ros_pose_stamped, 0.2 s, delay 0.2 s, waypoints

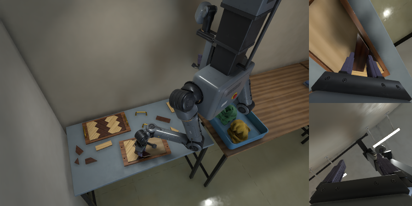R 267 -229 557, 17 13 98, -8 99 -12, 94. L 174 404 48, 0 0 -100, -38 93 0, 38. Camera -336 798 1305, 48 -46 -75, -66 -75 4
right_pose: {position: {x: 0.2671, y: -0.2293, z: 0.5572}, orientation: {x: -0.065, y: 0.087, z: 0.035, w: 0.994}}
right_gripper: {position: 0.0940}
left_pose: {position: {x: 0.1740, y: 0.4045, z: 0.0478}, orientation: {x: -0.192, y: 0.981, z: -0.001, w: 0.002}}
left_gripper: {position: 0.0383}

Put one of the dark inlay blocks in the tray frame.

right_pose: {position: {x: 0.2667, y: -0.2294, z: 0.5573}, orientation: {x: -0.065, y: 0.087, z: 0.033, w: 0.994}}
left_pose: {position: {x: 0.1746, y: 0.4053, z: 0.0468}, orientation: {x: -0.192, y: 0.981, z: -0.001, w: 0.002}}
left_gripper: {position: 0.0353}
